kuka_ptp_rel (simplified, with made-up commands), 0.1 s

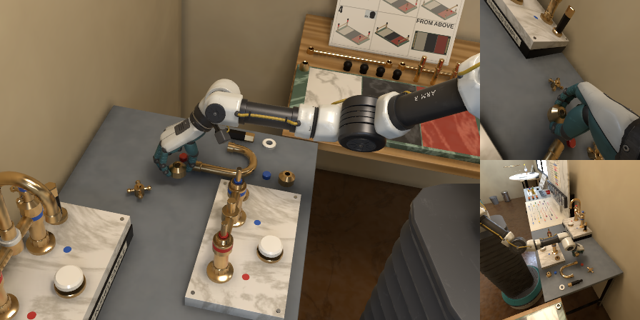R joints 25 31 61 43 -55 -27, 534 -471 50, 0 0 -100, 99 13 0, 34, tips 15 21 125, 24 69 126, 6 70 125, -10 42 56, -22 42 51. Torso joints 449. Base. Camera 531 430 938, -12 -72 -69, -99 8 8

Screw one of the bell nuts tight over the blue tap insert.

PTP_REL {A1 -0.66, A2 1.16, A3 2.60, A4 2.60, A5 -2.53, A6 -2.12}
GRIP(19.7)
SET_thumb({thumb_x -0.3, thumb_y 1.1, thumb_z -1.3})
